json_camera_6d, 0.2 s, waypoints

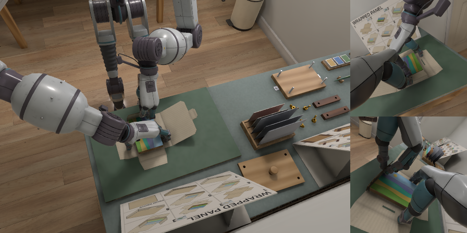R -108 97 987, -4 50 86, 93 -29 22, 119, tips 22 -13 151, 30 130 153, 6 130 155. L -125 -18 1009, -23 51 83, -35 -84 42, 0, tips 22 -49 153, 30 -65 155, 6 -66 153. Base. Camera 940, 8 -50 -86
{"right": {"position": [-0.108, 0.097, 0.987], "rotation": [-0.358, -0.815, 0.456, 0.932, -0.289, 0.217], "gripper": 0.119, "thumb": [0.022, -0.013, 0.151], "index": [0.030, 0.130, 0.153], "middle": [0.006, 0.130, 0.155]}, "left": {"position": [-0.125, -0.018, 1.009], "rotation": [-0.908, 0.189, -0.373, -0.347, -0.838, 0.421], "gripper": 0.000, "thumb": [0.022, -0.049, 0.153], "index": [0.030, -0.065, 0.155], "middle": [0.006, -0.066, 0.153]}, "base": [0.000, 0.000, 0.000]}

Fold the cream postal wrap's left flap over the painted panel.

{"right": {"position": [-0.112, 0.104, 1.002], "rotation": [-0.357, -0.823, 0.442, 0.931, -0.274, 0.242], "gripper": 0.108, "thumb": [0.023, -0.009, 0.152], "index": [0.030, 0.129, 0.154], "middle": [0.005, 0.128, 0.156]}, "left": {"position": [-0.123, -0.012, 1.008], "rotation": [-0.910, 0.186, -0.371, -0.349, -0.826, 0.442], "gripper": 0.000, "thumb": [0.026, -0.077, 0.141], "index": [0.029, -0.045, 0.146], "middle": [0.006, -0.059, 0.150]}, "base": [0.000, 0.000, 0.000]}
